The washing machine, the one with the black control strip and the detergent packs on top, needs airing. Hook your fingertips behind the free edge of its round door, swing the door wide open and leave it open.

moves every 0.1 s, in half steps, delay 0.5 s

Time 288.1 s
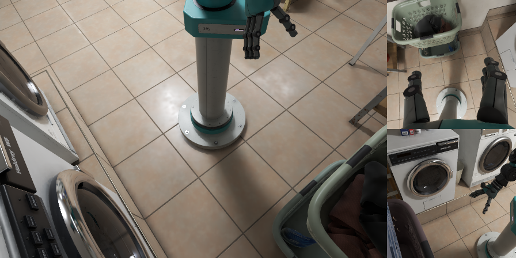C561 R542597362535578448414504448106t500436622i519562623m500562623r481562623

hold
R489506491500502500500t500503500i500496500m500496500r500496500
R472518478503504500500t500507500i500493500m500493500r500493500
R451532466504506498500t500510500i500490500m500490500r500490500
R433542456505508497500t500511499i500490499m500490499r500490499
R421548452505510497500t500510499i500489499m500489499r500489499
R417552454504510495500t500508500i500489500m500489500r500489500
R415550455502508494500t500506500i500489500m500489500r500489500
R414550457501508493500t500505500i500494500m500494500r500494500
R413550458498510493500t500506500i500495500m500495500r500495500
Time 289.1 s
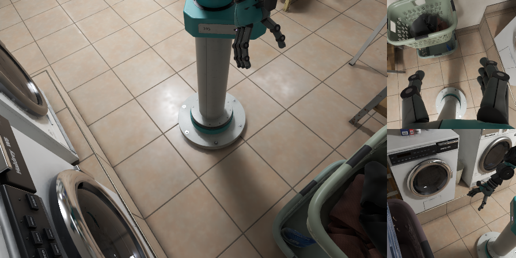C561 R530604354534579449412508453088t500447622i519550623m500550623r481550623

R412550460496510492500t500508499i500497500m500497500r500497500
R413548461493508492500t500501500i500497500m500497500r500497500
R412548463492508491500t500513500i500490500m500490500r500490500
R412548463489508491500t500501500i500499500m500499500r500499500
R411550464486508492500t500503500
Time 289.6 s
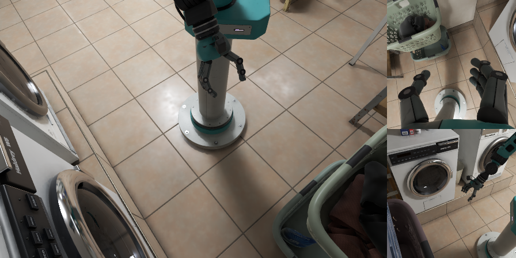C561 R509617343534578448409513460070t500454622i519539623m500539623r481539623

R411548464485508493500t500500499
R409548466482510493500
R410548469481510495500
R408548470480510497500
R409546473477508500500
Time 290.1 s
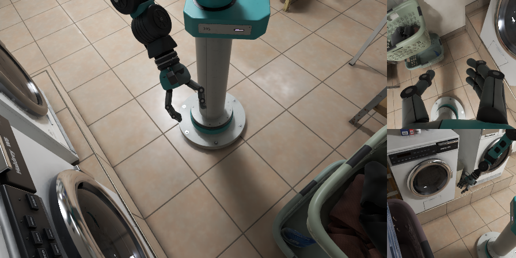C561 R485630332536570439408518465059t500461622i519535623m500535623r481535623

R408548478474510500500
R405548481474512500500
R404548485473512502500
R403546489473512504500
R403546494474514507500
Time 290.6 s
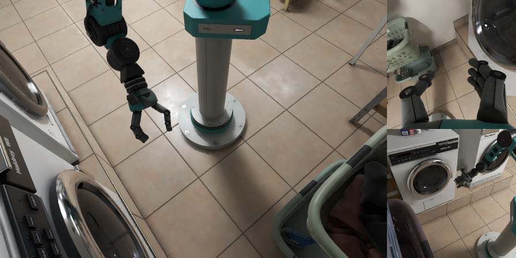C561 R461642323533557425406515470060t500462621i519536623m500536623r481536623

R403544497473516509500
R405544501471516510500
R410540500476518511500
R420534497480518512500
R435526489486516512500
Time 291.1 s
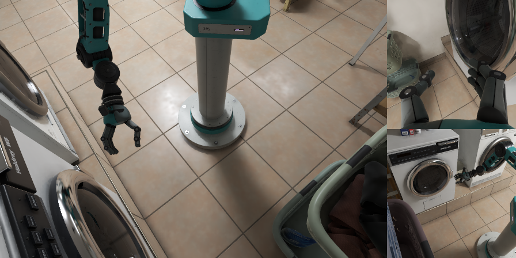C561 R434655319523537410403506478060t500462621i519536623m500536623r481536623

R453518483491514508500
R474510484496510505500
R491504493499506502500
hold
hold
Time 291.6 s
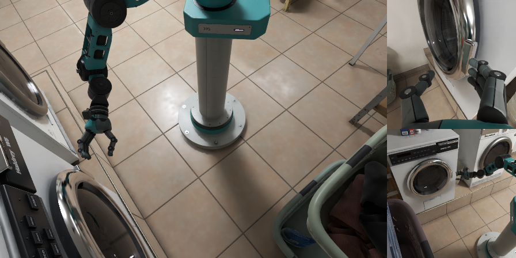C561 R411664318507520402401493492060t500462621i519536623m500536623r481536623

R501500496
R499508479500506503500
R496514461502510504500
R498510455500510503500
R502504456499510502500
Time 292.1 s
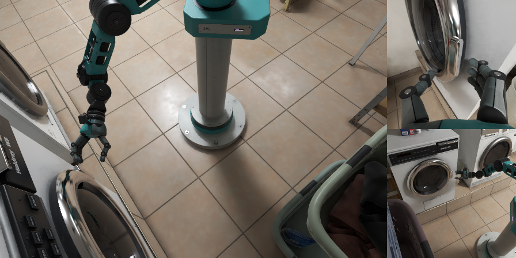C561 R408665316502518402400491497060t500462621i519536623m500536623r481536623

R509502463499508502500
R515500471499506502500
R513500480499506502500
R512500489499506502500
R514500498500506500500
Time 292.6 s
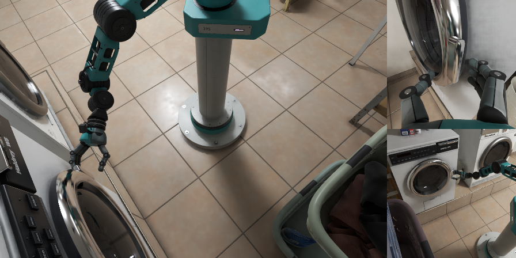C561 R408668306494518402401489504060t500462621i519536623m500536623r481536623

R518500507500504500500
R520500511503504502500i500497500
R525500517509504505500i500496500
R533498526517502504500i500495500r500498500
R541496535524500502500t500497500i500497500m500499500r500501500
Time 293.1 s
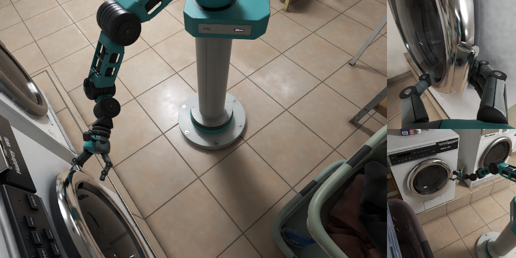C561 R411668302489517402401488509060t500462621i519539623m500537623r481536623

R549492544528496500500i500497500
R558490549531494497500m500501500r500501500
R570488551533492491500t500496500i500502500m500503500r500503500
R574488549532490489500i500503500m500504500
R549492532521494493500i500504500
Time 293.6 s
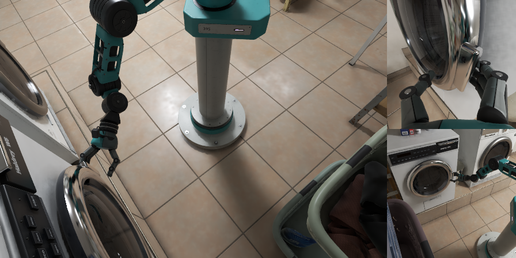C561 R419667309486530406402485510062t500461621i519539623m500538623r481538623

hold
hold
Rm500499500
hold
hold
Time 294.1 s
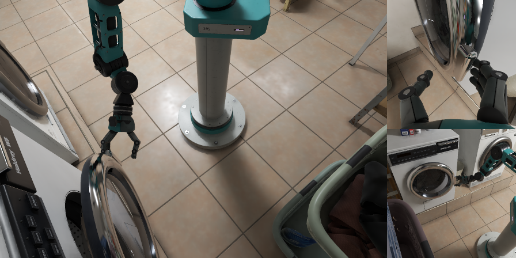C561 R435665320494552415401489501070t500457621i519541623m500542623r481541623

R487498497506502502500t500498500i500502500m500502500r500502500
R478494493512506507500
R488490477512506510500r500502500
R509490463511502509500
R526490467511500506500
R536488478512502504500
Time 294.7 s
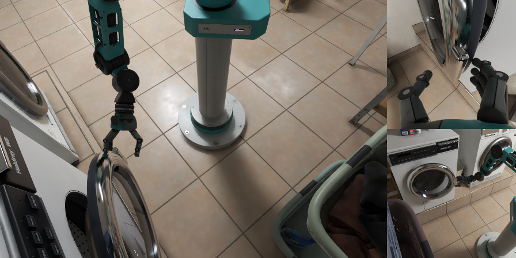C561 R432665320492554416401488501071t500457621i519542623m500542623r481542623

R546488493513504500500
R558488508514504498500
R569488517515502497500
R581488521515500494500
R592490522515498494500
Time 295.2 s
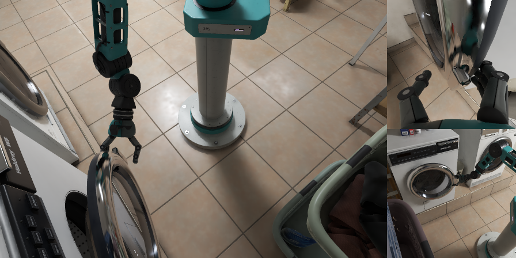C561 R437662313487562423402482502073t500456621i519545623m500544623r481543623

R599490520515496494500
R603492516513496493500
R604492511511494493500
R605492507508492496500
R602494500508492496500
